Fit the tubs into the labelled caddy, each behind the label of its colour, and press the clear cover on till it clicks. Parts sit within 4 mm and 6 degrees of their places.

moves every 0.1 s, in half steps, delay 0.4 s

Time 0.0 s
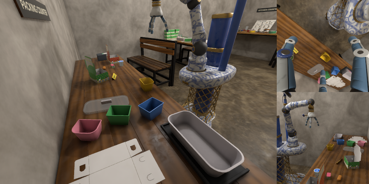C530 R530518503500600501554501416142t500418647i571541647m429541647e603477531

hold
R503502498500502500500t500506500i495497500m505497500
R508508497500504500500t500512500i490494500m510494500
R521520492500512500500t500511500i490494500m510494500
R539538483500524500500t500509499i491495499m509495499
R555556475500534500500t500506500i491495500m509495500
R565566472499540498500t500505500i490495500m510495500
R566566473497542499500t500506500i496498500m504498500
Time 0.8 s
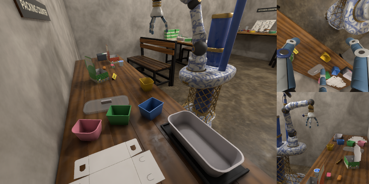C530 R531519502500600501552501415130t500427647i563536647m437536647e604477532

R561562474497540499500t500507500i496498500m504498500
R550548478499530498500t500508500i497498500m503498500e526508519
R537536484499522498500t500499500i494496500m506496500
R523524491499514498500t500507501i483490499m517490499
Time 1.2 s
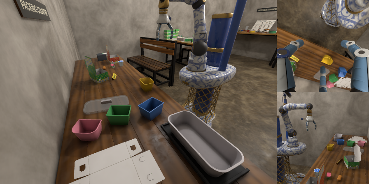C530 R541530498500600501532501405110t500435647i553531647m447531647e613477535

R511512495499508498500t500501500i499500500m501500500
R503504498t500507500i496498500m504498500
Rt500500499i508504500m492504500
hold
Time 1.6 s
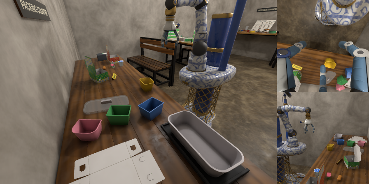C530 R552541493499600500509500400098t500442647i549528647m451528647e620479539

hold
Rt500499500
B502502499
B508507497
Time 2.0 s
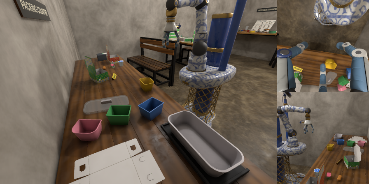C530 R553543492500600500505500400089t500446647i545526647m455526647e621479539

B517514494
B525521491
B532528488
B539533485
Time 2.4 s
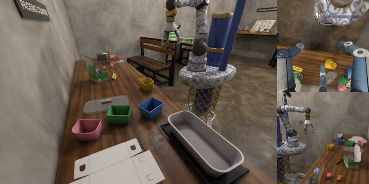C530 R553543492500600500505500400095t500445647i548527647m452527647e621479538

B544537483
B548540482
B550542481
B550542481
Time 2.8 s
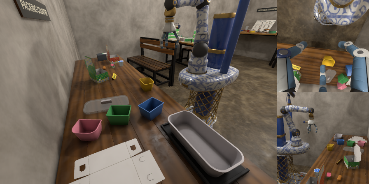C530 R548543480500600500503500400095t500445647i548527647m452527647e618479527

R500500500 B549541481
B547539482
B544537483
B539533485
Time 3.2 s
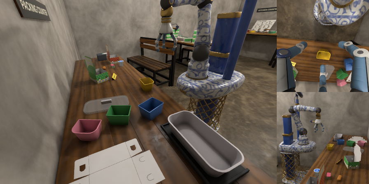C530 R540543461500600500498500400095t500445647i548527647m452527647e610479502

B532528488
B526522490
B517514493
B509507497
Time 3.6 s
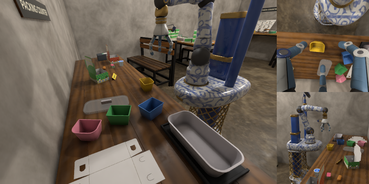C530 R527543439500600500492500400095t500445647i548527647m452527647e601479478

hold
hold
hold
hold
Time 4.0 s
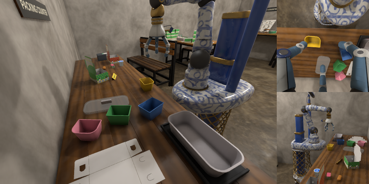C530 R522543429500600500489500401095t500445647i548527647m452527647e596479465

Rt500501500i499500500m501500500
R497504502500504500500t500507500i495497500m505497500
R492510503500512500500t500512500i490494500m510494500
R481526507501528497500t500511500i490494500m510494500
R467544511501544497500t500511500i490494500m510494500
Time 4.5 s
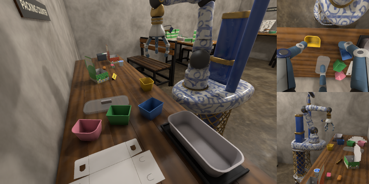C530 R522543429500600500489500401095t500445647i548527647m452527647e596479464

R451564516502562496500t500512500i489494500m511494500
R443576521505576497500t500503499i496498499m504498499
R439580524505582497500t500510497i486492496m514492496
R441578522505580497500t500503500i497498500m503498500
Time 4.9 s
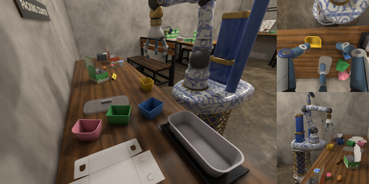C530 R520545430501600500479500402075t500455647i540523647m460523647e595478461

R447566521504570500500t500505500i493496499m507496499
R455556518506558501500t500513497i485492495m515492495
R466542514506544501500t500499501i502501501m498501501
R475530509503530501500
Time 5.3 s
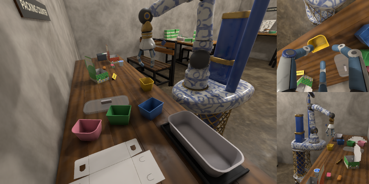C530 R509561434505600501433504425054t500465646i530517646m470517646e583472440

R487516506501518502500
R495508503
hold
R500500500500502500500
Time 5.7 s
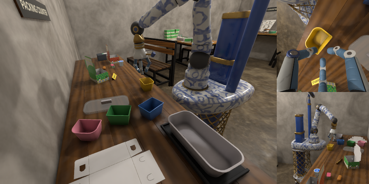C530 R500572437507600502410507458030t500475644i519511643m481511643e566475418

hold
R500500500500500500500
R500502500t500503500i498499500m502499500
R500516500t500505500i496498500m504498500
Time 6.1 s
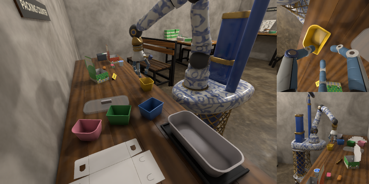C530 R497576438506600502405507468049t500467647i528516646m472516646e562476416

R500532500t500505500
R500544500t500505500i496498500m504498500
R502550499t500505500i496498500m504498500e472514477
R503546501t500505500i496498500m504498500
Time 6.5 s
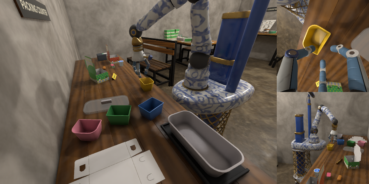C530 R497576438506600502405507469047t500469647i527516646m473516646e562476416

R500538500t500505500i496498500m504498500
R501528502t500505500i496498500m504498500
R501520502t500505500i496498500m504498500
R502510499t500505500i496498500m504498500
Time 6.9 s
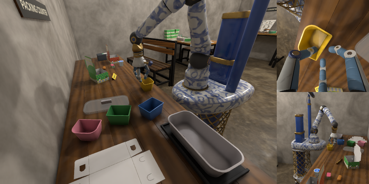C530 R497586438507600502405507469035t500475647i523513646m477513646e557478412

Rt500505500i496497500m504497500
Rt500505500i496497500m504497500
Rt500505500i496497500m504497500
Rt500505500i496498500m504498500
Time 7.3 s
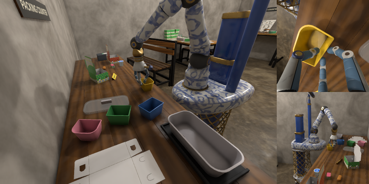C530 R498592438507600502405507469025t500482647i518511646m482511646e553480410

Rt500505500i496498500m504498500
Rt500505500i496498500m504498500
Rt500501500i496497500m505497500
Ri500499500m505497500
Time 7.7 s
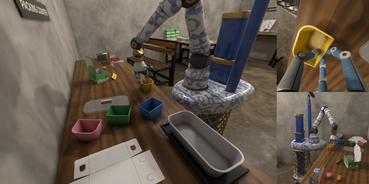C530 R498592438507600502405507469014t500487647i514508647m486508647e553480410

Rm505496499
Ri501500499m506496499
Rt500506497i493496497m506496496
Rt500510495i488493494m510493493
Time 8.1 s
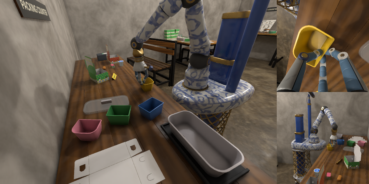C530 R498592438507600502405507469006t500491647i510506647m490506647e553480410

Rt500513493i485491492m512491491
R500498500i489492493
R500490500
R500478500
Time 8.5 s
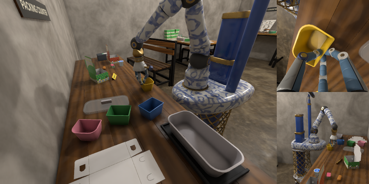C530 R498592438507600502405507469002t500491647i509505646m495505647e553480410

R501452494500502500500i488493493
R505426485500506500500
R516414462500514500500
R527422436500522500500
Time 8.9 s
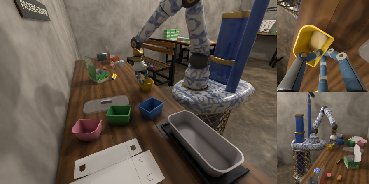C530 R498591438507600502405507469000t500491647i507505646m495504646e554480410

R538444410500530500500
R547468393497536499500
R551486381497542499500
R555496379499542498500
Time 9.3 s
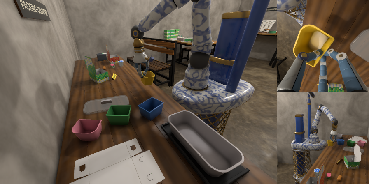C530 R500575432506600502403506476000t500491647i506505646m495504646e565475416

R553500377499542498500
R553500380497542499500
R552500379497544499500
R552500379497542499500
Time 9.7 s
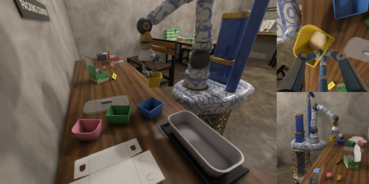C530 R509569410505600500400505503000t500491647i506505646m495504646e577472430

R552500379497542499500
R553500380496542498500
R553500377496544498500
R552500379496542498500e514510432
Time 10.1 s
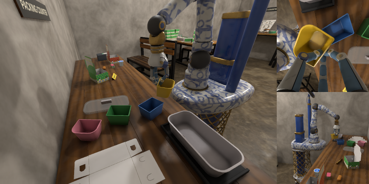C530 R520569384504600499406505534000t500491647i506505646m495504646e578472429

R552500379496542498500
R552500379497542499500
R551502381497542499500
R549502385494540499500
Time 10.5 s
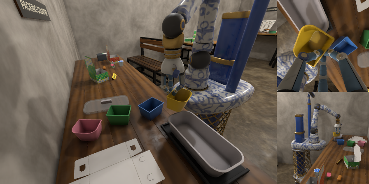C530 R530569362504600497418505558000t500491647i506505646m495504646e578473418

R544500397494536499500
R536500414496530498500
R527502436496522498500
R519502455497514499500
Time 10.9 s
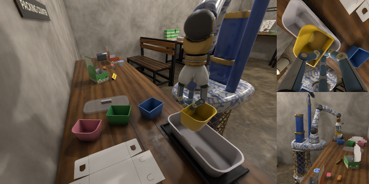C530 R542569333503600494443506582000t500491647i506505646m495504646e583476402

R510500475497508499500
R504500488499504498500
R500500496
hold
